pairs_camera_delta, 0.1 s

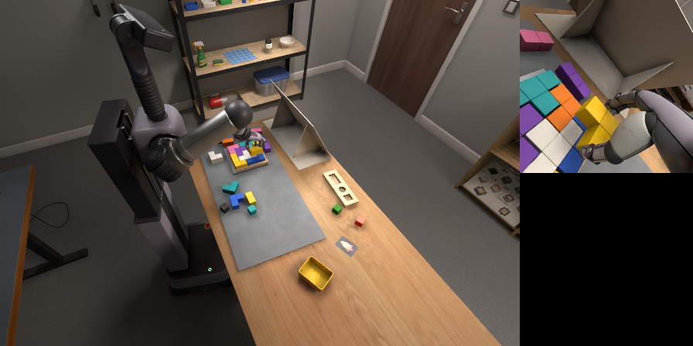R -23 -122 1281, 1 65 76, 92 -31 25, 54, tips 13 6 104, 20 72 105, 5 72 105, -9 36 47. Base. Camera 1820, -1 -65 -76

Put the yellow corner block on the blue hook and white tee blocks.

position x=-4 y=-3 z=+4 rotation rx=+0.0 ry=+1.4 rz=+1.7 grip=-15 thumb thumb_x=+2 thumb_y=+29 thumb_z=-5 index index_x=-1 index_y=-14 index_z=-2 middle middle_x=+0 middle_y=-15 middle_z=-3 ring ring_x=+0 ring_y=+0 ring_z=+0 | base forward=+0 left=+0 turn_left=+0.0
